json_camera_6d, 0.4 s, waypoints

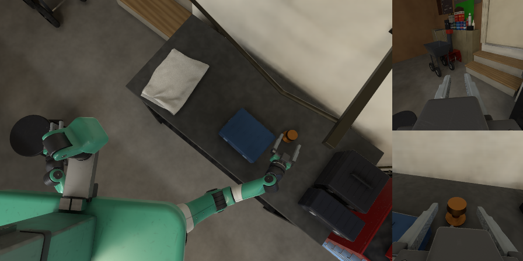R 432 52 1062, 53 -68 50, 82 56 -11, 80. L -628 -26 1037, -20 -90 40, 98 -20 3, 28. Base. Camera 1139, -1 -19 -98
{"right": {"position": [0.432, 0.052, 1.062], "rotation": [0.203, -0.472, -0.858, 0.824, 0.556, -0.111], "gripper": 0.080}, "left": {"position": [-0.628, -0.026, 1.037], "rotation": [-0.054, -0.397, -0.916, 0.979, -0.200, 0.029], "gripper": 0.028}, "base": [0.000, 0.000, 0.000]}

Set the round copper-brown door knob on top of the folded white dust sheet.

{"right": {"position": [0.468, 0.014, 1.122], "rotation": [0.320, -0.607, -0.728, 0.821, 0.561, -0.107], "gripper": 0.080}, "left": {"position": [-0.628, -0.026, 1.036], "rotation": [-0.054, -0.397, -0.916, 0.979, -0.201, 0.029], "gripper": 0.028}, "base": [0.000, 0.000, 0.000]}
